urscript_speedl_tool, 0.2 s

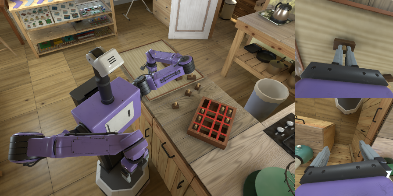R -46 730 269, 0 100 0, 64 0 77, 94. L 26 1004 1112, 0 100 0, -49 0 87, 14. Base. Camera 1067, 0 75 66, 100 0 0

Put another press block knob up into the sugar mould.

speedl(in_tool([0.000, 0.000, 0.000, 0.00, 0.00, 0.00]), a=5) # right
rq_move(0) # right
speedl(in_tool([-0.002, -0.003, -0.173, 0.00, 0.00, 0.00]), a=5) # left
rq_move(231) # left
set_base([0.000, 0.000, 0.00])
